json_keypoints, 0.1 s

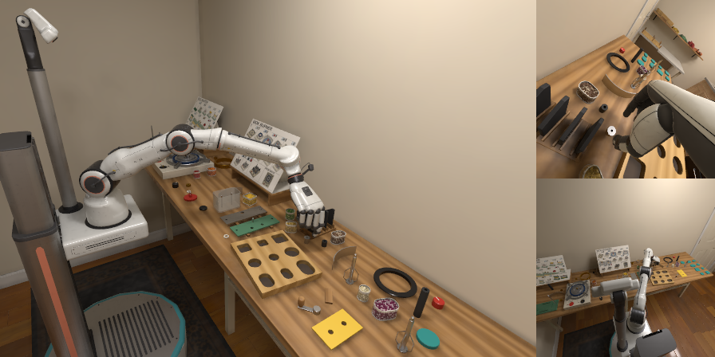R 704 -502 80, 0 1 -100, 0 -100 -1, 30, tips 22 31 177, 22 102 178, 9 62 106, -14 57 94, -30 56 85. Base. Camera -34 -1216 748, 54 73 -41, 82 -57 5
{"arm": {"points": [704.8, -502.6, 199.8, 704.2, -476.4, 80.1, 704.4, -526.6, 79.6], "thumb": [21.6, 30.6, 176.8], "index": [21.8, 102.2, 178.0], "middle": [8.7, 62.0, 105.8], "ring": [-13.9, 56.6, 93.7], "little": [-30.5, 55.6, 84.7]}, "base": [0.0, 0.0, 0.000]}

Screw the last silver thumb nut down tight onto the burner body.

{"arm": {"points": [705.0, -498.9, 191.0, 704.8, -474.3, 70.9, 705.0, -524.3, 71.1], "thumb": [21.7, 30.4, 176.8], "index": [21.6, 102.4, 178.3], "middle": [8.6, 61.7, 106.2], "ring": [-14.0, 56.6, 93.7], "little": [-29.4, 55.3, 84.6]}}
